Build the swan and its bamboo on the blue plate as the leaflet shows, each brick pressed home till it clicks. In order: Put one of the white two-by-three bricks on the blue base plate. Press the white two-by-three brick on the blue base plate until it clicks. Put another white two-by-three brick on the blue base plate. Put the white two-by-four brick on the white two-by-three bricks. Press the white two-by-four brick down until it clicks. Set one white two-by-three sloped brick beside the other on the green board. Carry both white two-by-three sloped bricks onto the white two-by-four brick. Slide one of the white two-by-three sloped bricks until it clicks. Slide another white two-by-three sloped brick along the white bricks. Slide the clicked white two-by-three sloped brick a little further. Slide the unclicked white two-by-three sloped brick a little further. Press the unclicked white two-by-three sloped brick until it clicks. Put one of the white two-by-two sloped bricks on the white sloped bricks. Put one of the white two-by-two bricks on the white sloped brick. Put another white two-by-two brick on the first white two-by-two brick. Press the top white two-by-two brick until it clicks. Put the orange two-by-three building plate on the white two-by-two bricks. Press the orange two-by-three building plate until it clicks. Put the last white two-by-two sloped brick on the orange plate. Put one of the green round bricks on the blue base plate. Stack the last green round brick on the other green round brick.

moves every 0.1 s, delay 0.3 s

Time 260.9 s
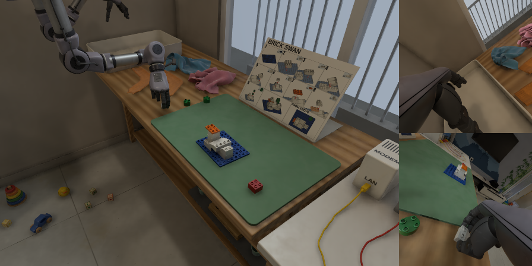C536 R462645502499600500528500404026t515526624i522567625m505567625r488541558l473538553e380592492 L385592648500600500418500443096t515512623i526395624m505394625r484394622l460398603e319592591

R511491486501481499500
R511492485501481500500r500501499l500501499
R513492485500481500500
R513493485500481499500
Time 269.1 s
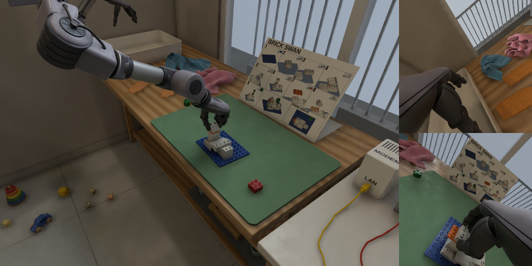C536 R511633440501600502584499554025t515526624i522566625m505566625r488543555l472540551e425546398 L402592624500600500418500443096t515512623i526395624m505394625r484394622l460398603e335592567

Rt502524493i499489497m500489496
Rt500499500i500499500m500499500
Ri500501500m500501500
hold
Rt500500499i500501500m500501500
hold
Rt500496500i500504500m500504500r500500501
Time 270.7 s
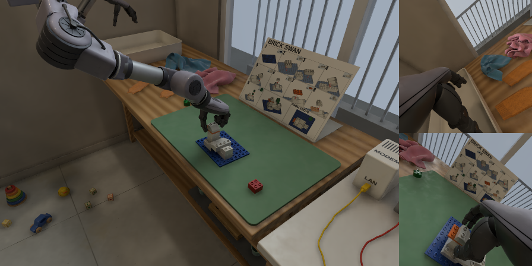C536 R511633440500600502584499554047t515516624i523578625m505578625r489540565l473538558e425546398 L401592624500600500418500443096t515512623i526395624m505394625r484394622l460398603e335592567

R500489499500500499500
R500483499
R500484500
R500492500
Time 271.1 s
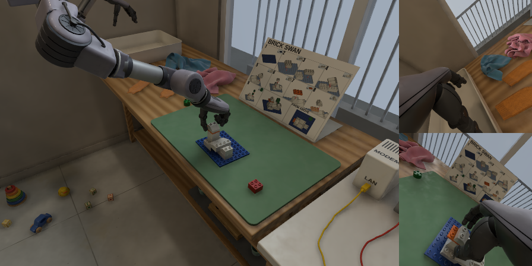C536 R511631440501600502584498554047t515516624i523577625m505577625r489540566l473537559e426542396 L401592624500600500418500443096t515512623i526395624m505394625r484394622l460398603e334592567

R500498501
hold
R500500500
R499500504500501501500t500502500i500499500m500499500
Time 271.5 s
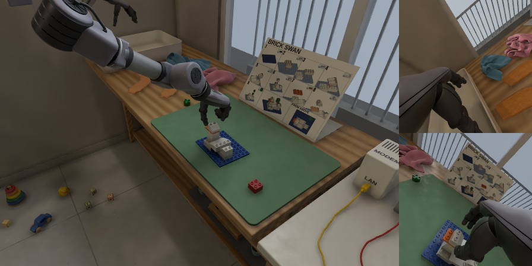C536 R511626440502600502584498554047t515516624i523577625m505577625r489540566l473537559e430535394 L402592624500600500418500443096t515512623i526395624m505394625r484394622l460398603e334592567

R496501512500503501500t500508499i500497499m500497499r500500499l500500499
R493501524500505500500t500502500i500499500m500499500r500501500l500501500
R491502534499507500500t500507499i500496500m500496500r500501499l500500499
R489502542499509500500t500497501i500501501m500501501r500500501l500500501
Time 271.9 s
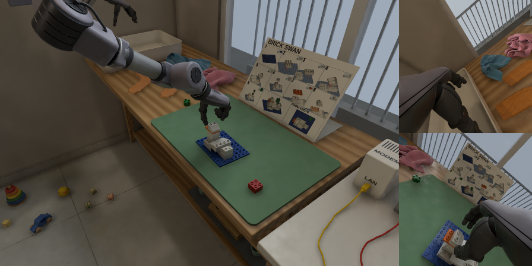C536 R511626441501600502585498553045t515517624i523577625m505577625r489540566l473537559e429537394 L401592624500600500418500443096t515512623i526395624m505394625r484394622l460398603e335592567

R487502548499510500500t500497500
R485503551499511501500m500502500
R484505551499511501500
R483506550500511500500
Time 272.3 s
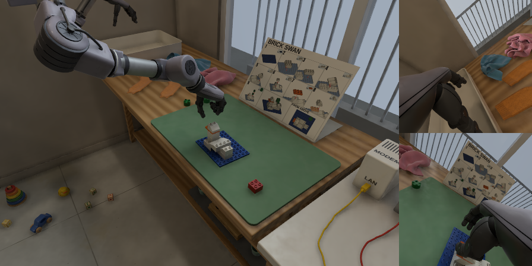C536 R507627456501600501591499542039t515521624i523575625m505575625r489540566l473538559e418559404 L401592624500600500418500443096t515512623i526395624m505394625r484394622l460398603e335592567

R482507548500509500500
R481511548500508500500
R482514548500508500500
R481516548500508501500
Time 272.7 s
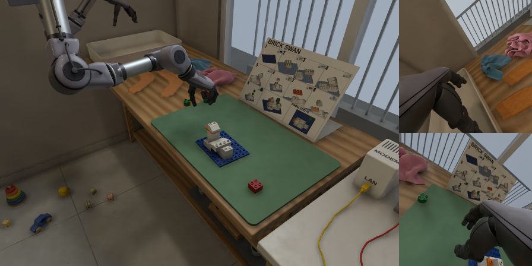C536 R500629478500600501596500527044t515517624i523576626m505576625r489540566l473538560e406583431 L401592625500600500418500443096t515512623i526395624m505394625r484394622l460398603e335592567

R481518547499508500500
R483519543499507500500
R483520540500507500500
R485517533500506500500
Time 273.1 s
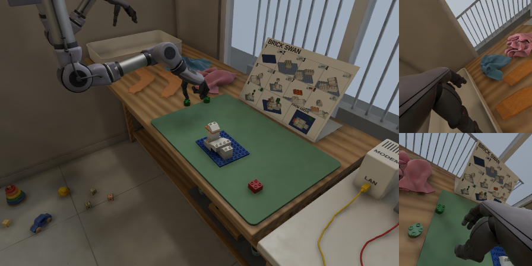C536 R492635499499600500599501515044t515517624i523576626m505576625r489540566l473538560e394592462 L401592625500600500418500443096t515512623i526395624m505394625r484394622l460398603e335592567

R488514524500504500500
R493509514500503500500
R498504505
hold
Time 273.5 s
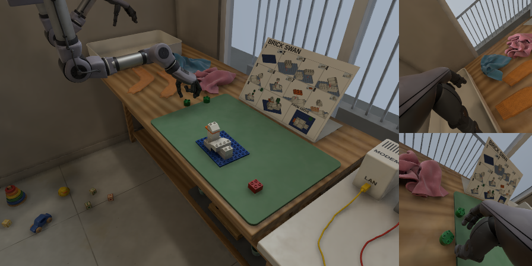C536 R486643515499600500600501506044t515517624i523576626m505576625r489540566l473538560e388591479 L401592625500600500418500443096t515512623i526395624m505394625r484394622l460398603e335592567

R500500500
hold
hold
hold
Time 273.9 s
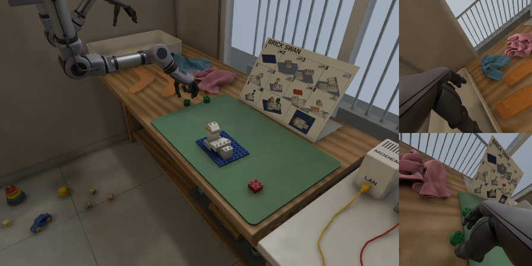C536 R485644517499600500600501504044t515517624i523576626m505576625r489540567l473538560e388591480 L401592624500600500418500443096t515512623i526395624m505394625r484394622l460398603e335592567

R501503499
R502506499
R502508500501500499500
R502510500
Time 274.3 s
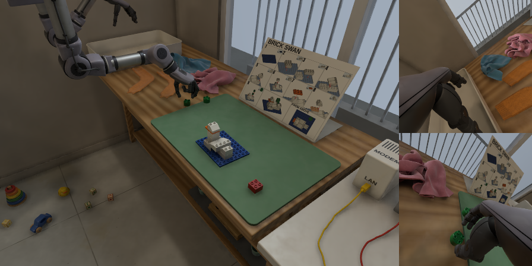C536 R484645517499600500600501504044t515517624i523576626m505576625r489540566l473538560e388591480 L401592624500600500418500443096t515512623i526395624m505394625r484394622l460398603e334592567

R501512500
R501511500
R500509500
R500507500
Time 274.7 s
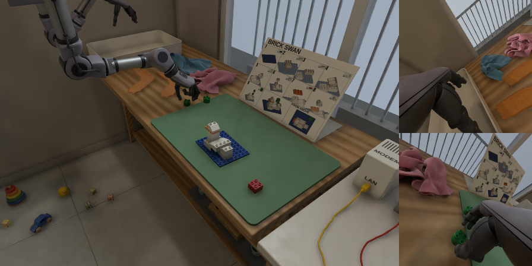C536 R485649517500600500600500504044t515517624i523576626m505576625r489540567l473538560e389591479 L401592624500600500418500443096t515512623i526395624m505394625r484394622l460398603e334592567

R500504500
hold
hold
Rt500502500i500497499m500499500
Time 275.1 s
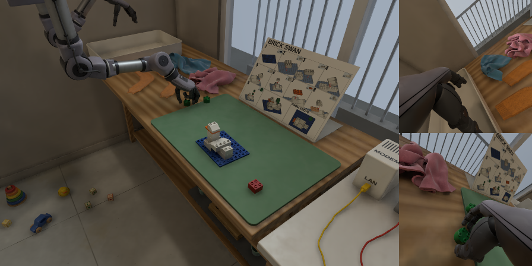C536 R485652517500600501600500504044t515517624i523576626m505576625r489540566l473538560e389591479 L401592624500600500418500443096t515512623i526395624m505394625r484394622l460398603e335592567

Rt500505500i499494499m500496500
hold
Rt500504500i500496500m500496500
Rt500504500i500497500m500496500
Ri500497500m500496500
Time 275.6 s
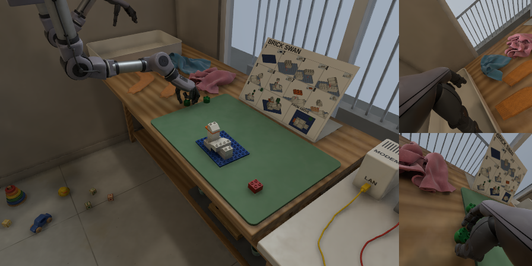C536 R485652517500600501600500504036t515521624i523571625m505573625r489540566l473538560e389591479 L401592624500600500418500443096t515512623i526395624m505394625r484394622l460398603e335592567

Rt500503500i500497500m500496500
Rt500504500i500497500m500496500
Rt500501500i500499500m500496500
Ri500501500m500501500
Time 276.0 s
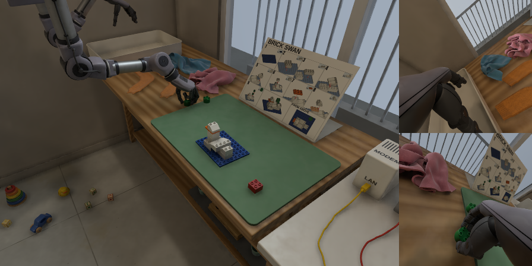C536 R485652517500600501600500504028t515524624i522568625m505568625r489540566l473538560e389591479 L401592624500600500418500443096t515512623i526395624m505394625r484394622l460398603e335592567

Rt501508498i500497499m500497499r500500498l500500499
Rt501518495i499493498m500493497r500500497l500500497
Rt502523493i499489497m500489496
R500499500t502521494r500500497
R500492500i499489497m500489496r500500497l500500498
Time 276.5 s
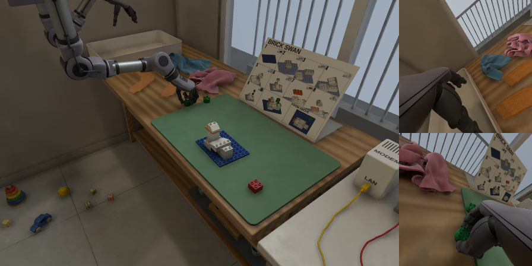C536 R485652517500600501600500504026t515527624i522568625m505567625r489540565l473538559e389591479 L401592624500600500418500443096t515512623i526395624m505394625r484394622l460398603e334592567

R500485499l500500498
R503480496500502500500r500500497l500500498
R507479490499505500500l500500498
R515480477499508500500r500501497l500501498
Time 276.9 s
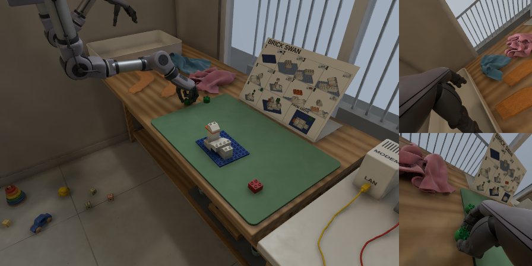C536 R485649517500600501600500504024t515527624i522567625m505566625r489540561l473538556e389591479 L401592624500600500418500443096t515512623i526395624m505394625r484394622l460398603e334592567

R523483464500510500500
R528487458500510500500r500501498l500501498
R528491460499510500500
R526495463499511500500r500501498l500501498
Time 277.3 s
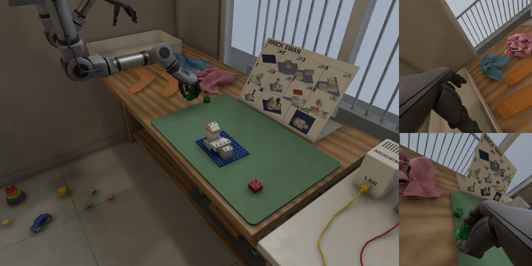C536 R491641508500600500600500493024t515527624i522567625m505566625r488541558l473538553e393592473 L401592625500600500418500443096t515512623i526395624m505394625r484394622l460398603e334592568

R525497464500512500500
R525498463500511500500
R527498462500511500500
R527498463499511500500
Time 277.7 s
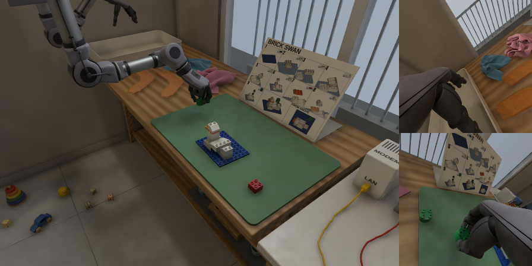C536 R502638491500600500597500477024t515527624i522567625m505566625r488542556l472539551e405591461 L401592624500600500418500443096t515512623i526395624m505394625r484394622l460398603e334592568

R526498463499511500500
R526499462500512500500
R526499462500512499500
R526499462499511499500
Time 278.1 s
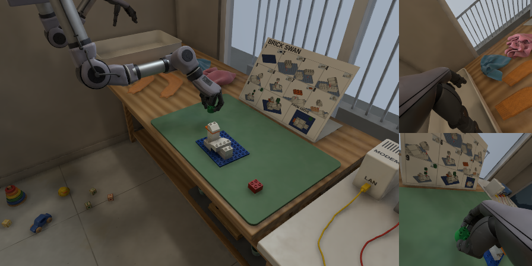C536 R514637475500600500592500462024t515527624i522567625m505566625r488542556l472539551e416588450 L401592625500600500418500443096t515512623i526395624m505394625r484394622l460398603e334592567

R525499462499511500500
R524498464500511500500
R523499464500511500500
R522501461499509500500
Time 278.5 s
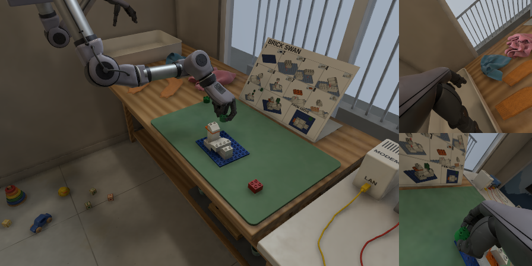C536 R525637458500600500584500446024t515527624i522567625m505566625r488542556l472539551e426583444 L401592624500600500418500443096t515512623i526395624m505394625r484394622l460398603e334592567

R519503461499507499500
R513508463500505499500
R508513468500504500500
R503515479
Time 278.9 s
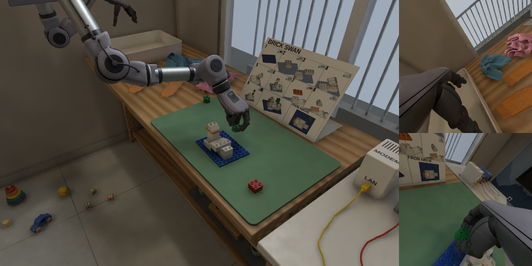C536 R534637441500600500576500435024t515527624i522567625m505566625r488542556l472539551e435577440 L402592624500600500418500443096t515512623i526395624m505394625r484394622l460398603e334592567

R501513490
R500509496
hold
hold
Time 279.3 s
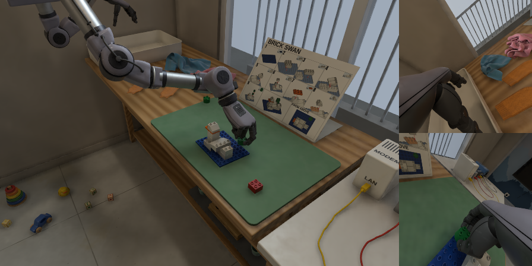C536 R536643432500600500574500433024t515527624i522567625m505566625r488542556l472539551e438575440 L401592624500600500418500443096t515512623i526395624m505394625r484394622l460398603e334592567

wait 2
R499501500
R499502500500500499500
R499503500
R498504499
